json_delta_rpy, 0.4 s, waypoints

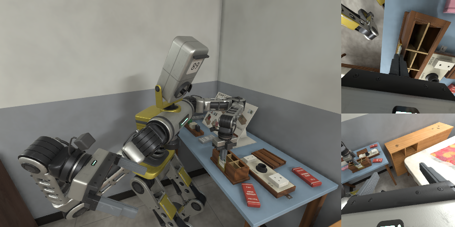R 179 -434 339, 80 38 -46, 46 -88 6, 110. L 290 81 87, 0 0 -100, 71 71 0, 1. Base. Camera 382 -630 628, -44 81 -38, 89 46 -5

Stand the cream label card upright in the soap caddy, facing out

{"right": {"position": {"x": -0.8, "y": -0.4, "z": -0.1}}, "left": {"position": {"x": 0.2, "y": 0.0, "z": -0.7}, "rotation": {"roll": 0.3, "pitch": -0.7, "yaw": 0.6}, "grip": 0.45}, "base": {"forward": 0.7, "left": 0.1, "turn_left": 0.0}}
